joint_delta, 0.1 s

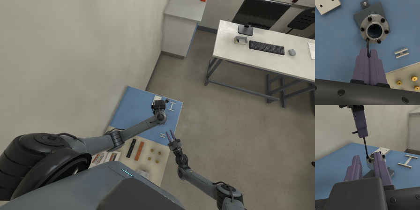R joints 21 25 -117 64 68 18 55, 309 -20 181, 62 79 0, 79 -62 0, 24. L joints 6 1 -35 88 68 -94 122, 398 114 191, 0 0 -100, -42 -91 0, 4. Torso joints 727. Base. Camera 207 25 1013, 29 16 -94, 47 -88 0

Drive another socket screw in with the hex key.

L493488516493492515491496 B500500500
